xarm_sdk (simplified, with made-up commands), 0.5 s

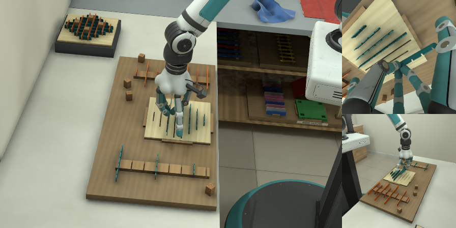R 529 234 92, 4 -2 -100, 98 20 4, 2, tips 0 -8 147, 99 -32 139, 7 7 147, -6 6 148, -100 -32 140. Camera 292 1443 1068, 15 -77 -63, -97 -25 7
arm.set_servo_cartesian([529.0, 233.7, 92.5, 177.8, 1.7, 101.2])
arm.set_gripper_position(8)
arm.move_thumb(0.0, -8.1, 146.6)
arm.move_index(99.1, -32.4, 139.1)
arm.move_middle(6.6, 6.7, 147.3)
arm.move_ring(-6.1, 6.3, 147.8)
arm.move_little(-99.6, -32.5, 139.8)

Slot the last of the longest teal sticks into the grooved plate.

arm.set_servo_cartesian([517.7, 193.0, 77.0, 177.7, 2.3, 101.2])
arm.set_gripper_position(0)
arm.move_thumb(0.0, -4.4, 144.6)
arm.move_index(99.2, -32.6, 139.0)
arm.move_middle(2.0, 3.2, 144.8)
arm.move_ring(-2.0, 2.4, 144.8)
arm.move_little(-99.5, -32.4, 139.9)
